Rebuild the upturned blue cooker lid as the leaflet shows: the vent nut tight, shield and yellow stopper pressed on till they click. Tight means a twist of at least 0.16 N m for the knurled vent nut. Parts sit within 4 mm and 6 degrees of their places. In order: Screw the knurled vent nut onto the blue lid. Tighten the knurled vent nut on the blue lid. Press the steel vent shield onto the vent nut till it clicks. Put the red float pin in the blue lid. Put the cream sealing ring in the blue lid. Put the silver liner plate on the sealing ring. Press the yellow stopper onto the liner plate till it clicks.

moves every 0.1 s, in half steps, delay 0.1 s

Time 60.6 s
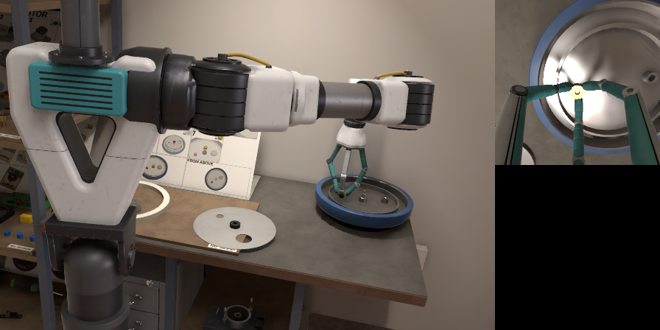C522 R580646562499600499560500420020t500484699i514507699m486511700e579554474

R497496497500630500500t500509497i486495495m512488494
R496496499500630500500t500508498i488496496m510489496
R496496499500630500500
R496496499500628500500
R496496499500628500500t500510497i486495495m512489494
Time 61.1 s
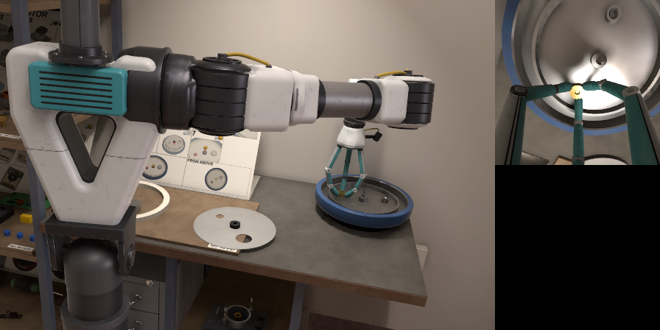C522 R581646562499600500467500406020t500483699i514507699m486510700e579553474

R497496497501630498500t500511497i484494495m514488494e499498504
R496496499501630498500t500512496i483493494m516487493
R496496499500630500500
R496496499502628501500t500508498i489496497m510490496
R498496499500628500500t500509497i488496496m511489495
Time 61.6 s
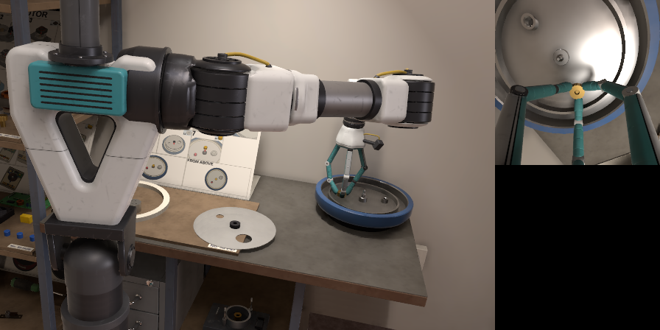C522 R581646562500600501404500474019t500484699i514507699m487510699e579553473

R498496499500628500500t500510497i486495495m513488494
R498498499500630500500t500509497i487496495m511489495e497498507
R498498499500630500500
R498496499500626500500t500511497i485495495m513488495
R499496497500614500500t500512496i484494494m515487493
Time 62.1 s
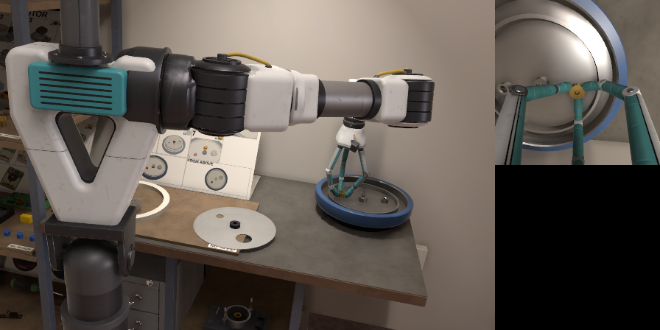C522 R581646561501600501424500565020t500483699i514507699m486510699e579552474

R499496497501594498500t500513496i483494494
R499496497501560498500
Rt500509498i489497497m510490496
hold
hold
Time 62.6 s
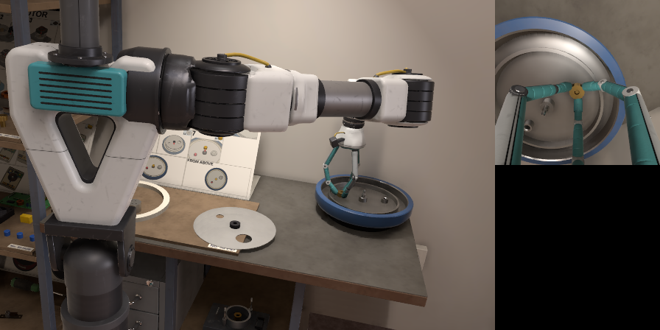C522 R581646561502600500475500597020t500483699i513507699m486509699e579553474

hold
R499498497500492500500t500507498i491497497m508493497
R499498497500482500500t500502499i497499499m503497499
R499496497500458500500t500499500i501500500m499500500
R499496497500434500500t500499500i501500500m499501500
